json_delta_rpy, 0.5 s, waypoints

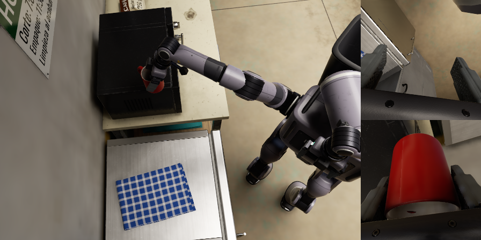R 346 -667 1257, 23 -33 -91, 81 59 -1, 83. L 279 -16 1312, 0 0 -100, 0 100 0, 94. Camera 716 -136 2242, -28 -30 -91, -64 76 -6

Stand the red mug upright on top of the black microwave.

{"right": {"position": {"x": -40.0, "y": -59.8, "z": -31.7}, "rotation": {"roll": -0.4, "pitch": 0.0, "yaw": -4.0}, "grip": 0.80}, "left": {"position": {"x": -0.2, "y": 0.2, "z": 0.1}}}
